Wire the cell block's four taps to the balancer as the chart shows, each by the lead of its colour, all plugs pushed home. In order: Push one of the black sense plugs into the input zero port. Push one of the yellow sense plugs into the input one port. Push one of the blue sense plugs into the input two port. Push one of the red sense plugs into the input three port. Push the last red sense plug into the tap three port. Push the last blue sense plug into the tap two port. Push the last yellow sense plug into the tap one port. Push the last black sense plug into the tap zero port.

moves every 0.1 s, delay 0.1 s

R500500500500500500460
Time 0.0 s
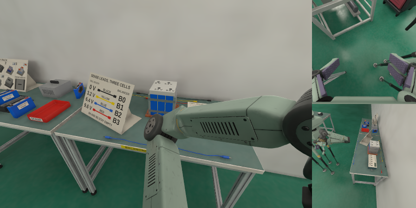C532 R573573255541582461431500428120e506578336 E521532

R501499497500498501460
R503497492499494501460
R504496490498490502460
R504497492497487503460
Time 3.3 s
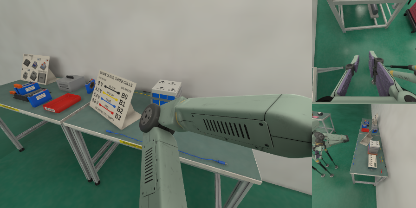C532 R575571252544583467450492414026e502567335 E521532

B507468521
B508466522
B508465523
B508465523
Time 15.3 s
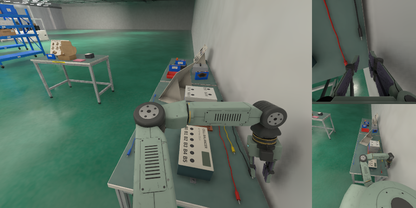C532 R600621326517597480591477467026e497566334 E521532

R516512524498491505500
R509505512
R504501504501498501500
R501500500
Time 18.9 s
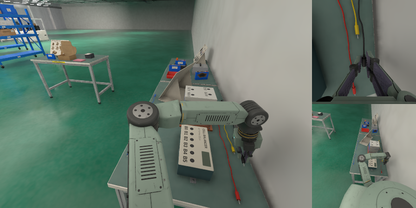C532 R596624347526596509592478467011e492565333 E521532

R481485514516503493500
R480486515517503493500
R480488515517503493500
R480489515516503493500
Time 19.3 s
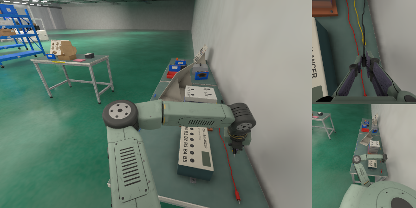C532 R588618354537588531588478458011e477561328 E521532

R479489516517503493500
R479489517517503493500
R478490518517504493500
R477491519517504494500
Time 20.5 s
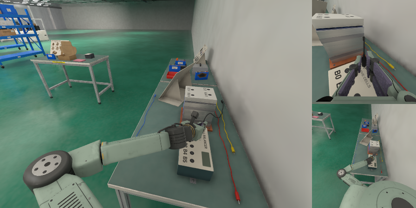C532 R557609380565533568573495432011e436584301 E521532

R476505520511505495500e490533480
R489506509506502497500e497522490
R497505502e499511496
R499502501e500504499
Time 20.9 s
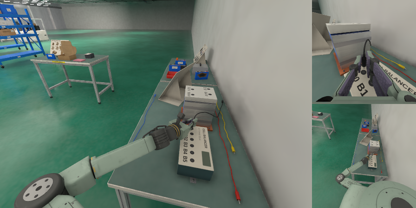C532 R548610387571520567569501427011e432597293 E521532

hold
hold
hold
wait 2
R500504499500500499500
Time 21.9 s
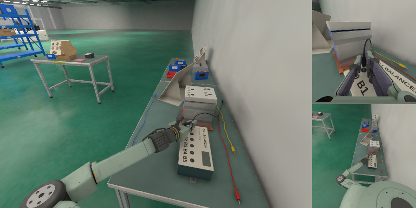C532 R548613387571519568569499428011e432604291 E521532

R500514500500500500500e503516496
R500514500e502514496
R500513501e502508499
Re500502500
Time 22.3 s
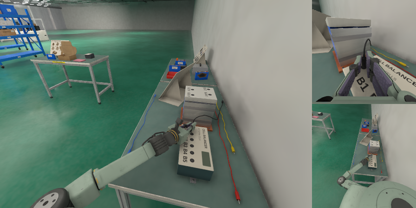C532 R548616387572516568569500427011e433611290 E521532

hold
hold
hold
R500503501
R500499501
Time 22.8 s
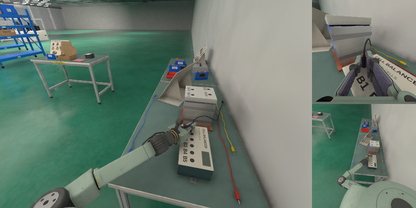C532 R548617387572519567569499427011e433610290 E521532

R500498500
hold
hold
R500498500501500500514
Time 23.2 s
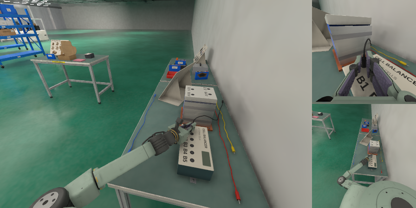C532 R548617387571519567569499427011e433609290 E521532

hold
hold
hold
hold
hold
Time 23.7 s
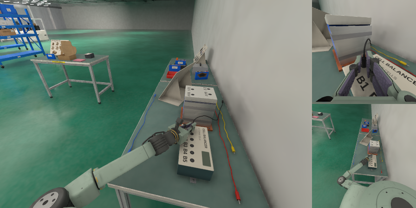C532 R548617387571519567569500427013e433609290 E521532

hold
hold
R497499495498500500500
R490495485497500501500
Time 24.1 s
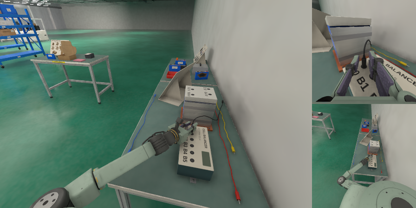C532 R548616387571519568569500427026e433610290 E521532

R491493479493501502500
R502496479486501503500
R514498484482501505500e499445517
R521499488481501507500e509440527
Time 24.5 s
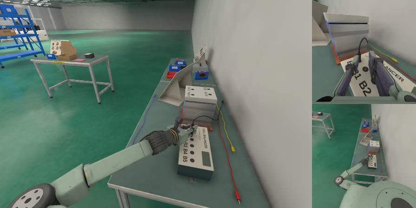C532 R547614379571530563568491428026e429599287 E521532

R523498492482501508500e517441530
R525497494482500508500e524443531
R526498495482499509500
R525498494482499509500
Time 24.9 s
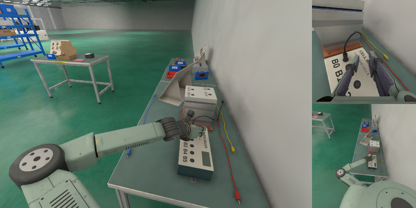C532 R557613375567553552570480431026e435575299 E521532

R525497495483498510500
R525498495484498510500
R527499495484498510500
R526499495483497511500
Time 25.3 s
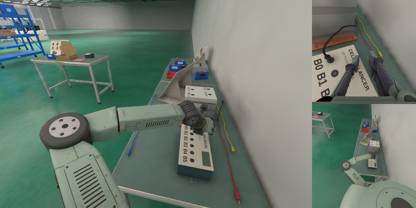C532 R567613373556573538575474439026e449560311 E521532

R525499495484496511500
R525500495485496511500
R524502496485496511500
R524502496485495511500e547503522
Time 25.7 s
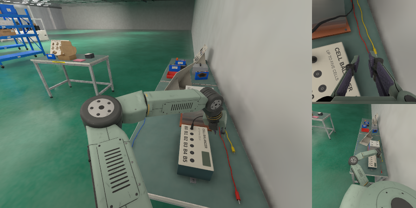C532 R578613371542588521582474449026e467553321 E521532

R524504495485495512500e547510521
R524506495485495512500e550508518
R524506495486494512500e552503513
R523507494486493512500
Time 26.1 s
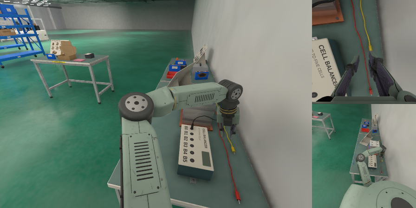C532 R588614369525597503589478461026e488556329 E521532

R522510494486493511500
R523513495486493511500
R519516496488493510500
R514518496492495508500
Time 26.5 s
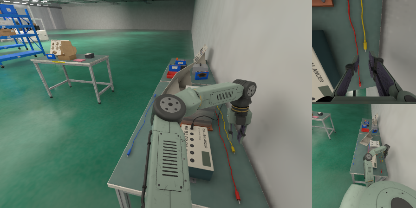C532 R598619366509598484596487474026e510559333 E521532

R508515498496497504500
hold
hold
R500500500500500500500
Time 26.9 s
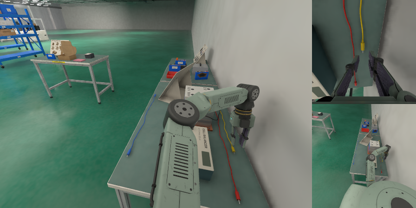C532 R601624366505597478597490479026e520563333 E521532

hold
hold
hold
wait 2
R502510507
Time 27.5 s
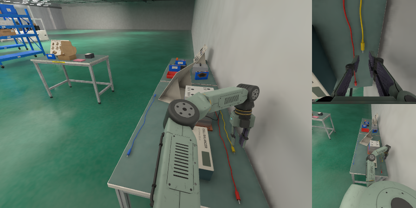C532 R601624366505597478597491479026e520563333 E521532

R503519513
R503525514
R502524511
R502521506
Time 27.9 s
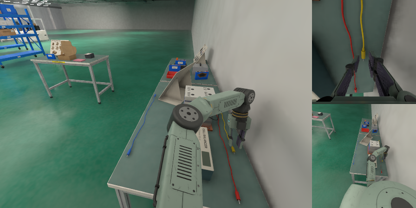C532 R602632370504597478597491479026e524568333 E521532

R501518502
R500510500
R500503500500501500500
R500501500
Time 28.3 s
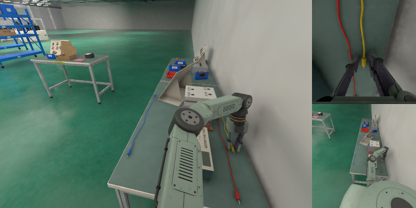C532 R602637371504597478597491478025e525572334 E521532

hold
R500501500500500500474
hold
hold
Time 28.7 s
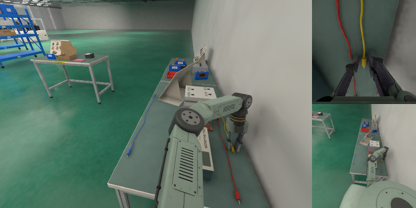C532 R602637371504597478597491478022e525572334 E521532

hold
hold
hold
hold
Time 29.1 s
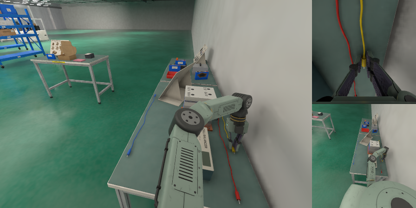C532 R602637371504597478597491478012e525572334 E521532

hold
R497489500503500498500
R495478499507501496500
R491472499512503494500
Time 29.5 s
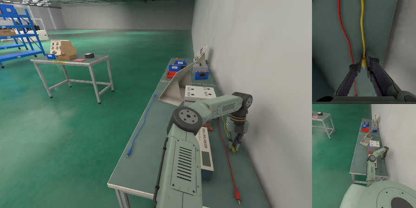C532 R601635371506598481597490477012e524571334 E521532

R488477498514504493500
R486480498515504491500
R486483498516504491500
R486485499516504492500
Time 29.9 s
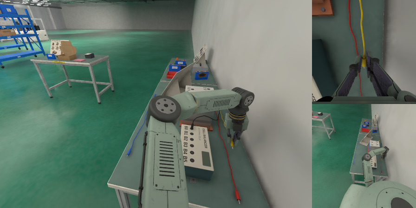C532 R597625370516599501594485469012e507560333 E521532

R485487499516504492500
R484488499515504492500e459493490
R483488500516504491500e457501490
R483490501516504492500e459503489
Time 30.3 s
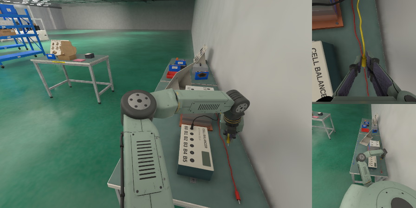C532 R590619370529593523590482460012e489553329 E521532

R482491500516504492500e460509489
R481491500516504492500e459514488
R481491502516504492500e461514486
R480492503516504492500
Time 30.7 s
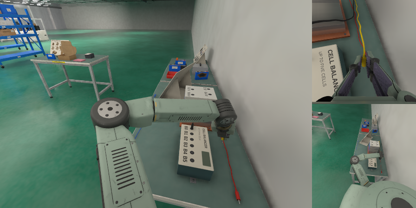C532 R582615370541581542585482451012e471557324 E521532

R478492502516504492500
R476493503516504492500
R476493504517505492500
R474493505517505492500
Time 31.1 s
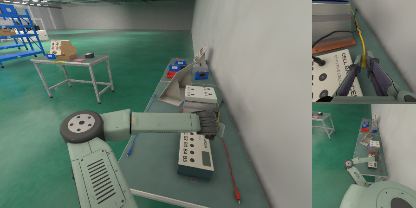C532 R573612372553563557580486442012e455562317 E521532

R472492505517505492500e463532471
R469491506516504492500e462534466
R466491507517505493500e465536462
R461491509517505493500
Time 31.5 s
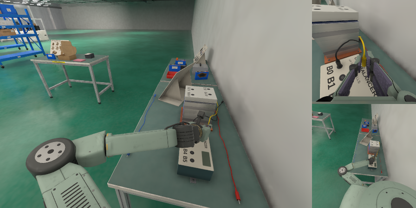C532 R561608374563542565574492434012e439575304 E521532

R459494510516505493500e471547454
R470505507511504495500e483550465
R485516503505502497500e495543480
R495514501
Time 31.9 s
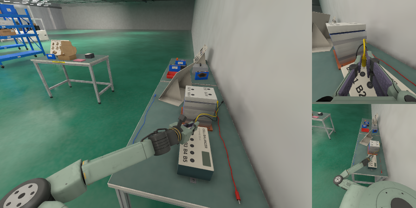C532 R547608377570524567569500428012e428593287 E521532

hold
hold
hold
hold
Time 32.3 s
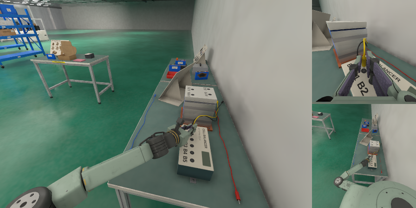C532 R546611377570523568569499428012e428599285 E521532

R500500500501500500500
hold
hold
hold
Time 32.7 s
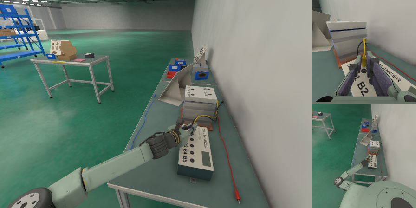C532 R546611377570522568569500428012e428600285 E521532

R500503500
R500507501e502511499
R500510501e503516498
R500511500e503517497
R500512500
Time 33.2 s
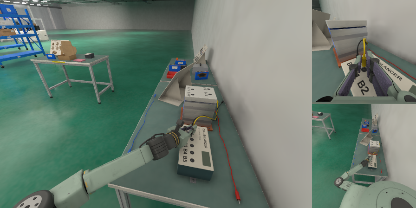C532 R546613377570522568569500428012e428603285 E521532

R500515500
R500514501
R500512501e503509499
R500511501
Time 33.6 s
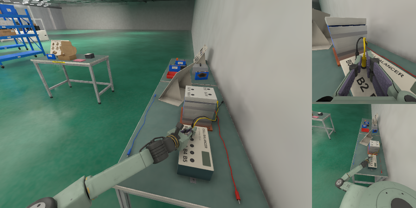C532 R546616377571520568569500428012e429609283 E521532

hold
hold
R500503501
R500499501
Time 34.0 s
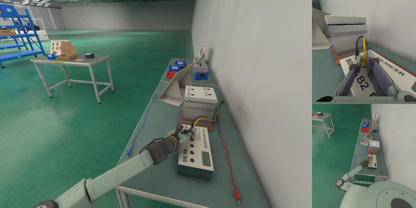C532 R546617377570520568569500428012e430611283 E521532

R500498501
hold
hold
R500498501500500500514
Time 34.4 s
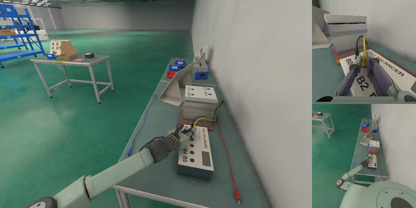C532 R546617377570523567569500428012e429609283 E521532

hold
hold
R500498500
hold
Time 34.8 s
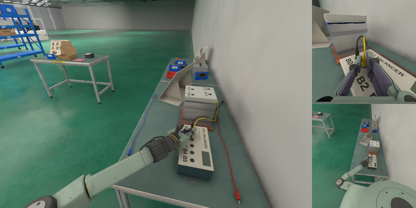C532 R546617377570523567569499428012e429608284 E521532

hold
hold
hold
R498500497499499501500
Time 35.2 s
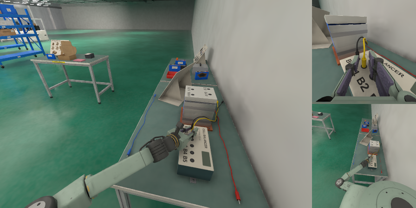C532 R546616377570523567569500428026e429608284 E521532

R496498491496497502500
R493496489492494504500
R489495493488492505500
R485496497485492506500e496462508
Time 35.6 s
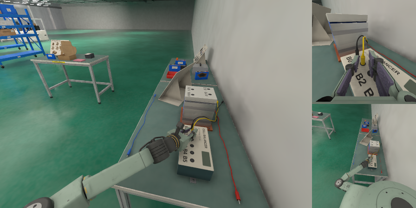C532 R544616374566529569573498431026e428606283 E521532

R481496499484492506500e494451506
R477495500484492506500
R474495500484493506500
R471495500484493507500
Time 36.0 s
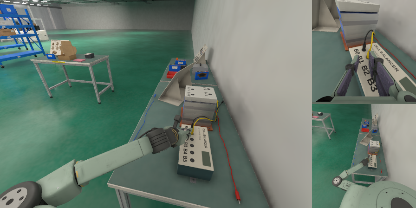C532 R536614373555549568581490442026e426588285 E521532

R470496499484493506500
R468497499483494506500
R466498498482495506500
R466498498483496506500
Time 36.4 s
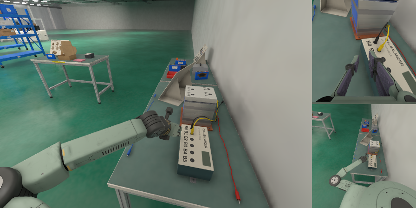C532 R523612373543569558587485453026e426571282 E521532

R465500497483496506500
R464501496483496507500
R464502496482496507500
R463502495482497507500
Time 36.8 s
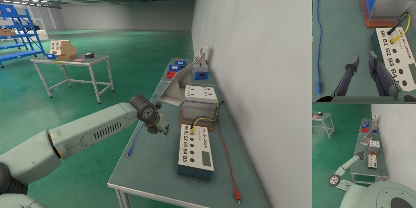C532 R509611372533585542591482463026e427563280 E521532

R463504495483497507500
R462505494482497507500
R463507493482498507500
R463509492483499508500
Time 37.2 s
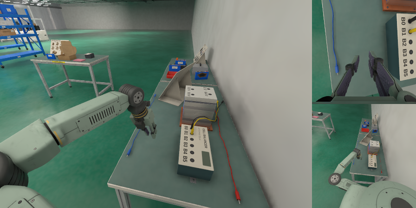C532 R493612369524595519594483471026e429559282 E521532

R463510492483499508500
R463512491483499508500
R464515490483500508500
R467518491485500508500
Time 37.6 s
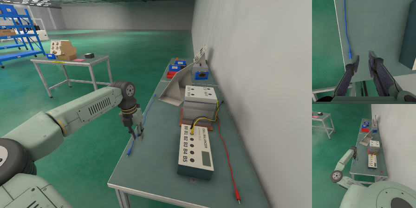C532 R478616366514599495596486476026e432556286 E521532

R476518493488500507500
R486514495493500504500
R494507498497500502500
R497502499
